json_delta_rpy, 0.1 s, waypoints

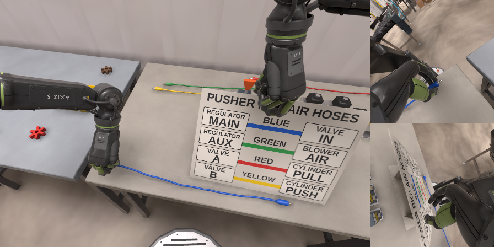R 395 -188 302, 34 16 -93, -83 -41 -37, 29, tips 15 24 125, 23 69 125, 6 69 125, -10 40 66, -22 39 59. L 356 232 65, 6 1 -100, 97 -23 6, 10, tips 15 -36 124, 24 -61 125, 6 -61 125, -10 -43 56, -22 -42 51. Base. Camera 98 -2 599, 61 -1 -79, -2 -100 0

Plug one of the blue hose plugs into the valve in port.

{"right": {"position": {"x": -4.7, "y": 22.8, "z": -12.6}, "rotation": {"roll": -0.5, "pitch": 1.7, "yaw": -2.4}, "thumb": {"thumb_x": -0.1, "thumb_y": -0.2, "thumb_z": 0.0}, "index": {"index_x": 0.0, "index_y": -0.1, "index_z": 0.0}, "middle": {"middle_x": 0.0, "middle_y": 0.2, "middle_z": 0.1}, "ring": {"ring_x": -0.1, "ring_y": 0.2, "ring_z": -1.0}, "little": {"little_x": 0.7, "little_y": 0.1, "little_z": 0.1}}, "left": {"position": {"x": 6.1, "y": 30.6, "z": 2.9}, "rotation": {"roll": -0.9, "pitch": 2.0, "yaw": 1.5}, "grip": 0.00, "thumb": {"thumb_x": 2.4, "thumb_y": -20.2, "thumb_z": -7.7}, "index": {"index_x": -1.6, "index_y": 10.1, "index_z": -3.2}, "middle": {"middle_x": -0.6, "middle_y": 10.7, "middle_z": -4.8}, "ring": {"ring_x": -0.1, "ring_y": -0.3, "ring_z": -0.1}, "little": {"little_x": 0.4, "little_y": 0.0, "little_z": -0.1}}, "base": {"forward": -0.3, "left": 0.3, "turn_left": 0.0}}
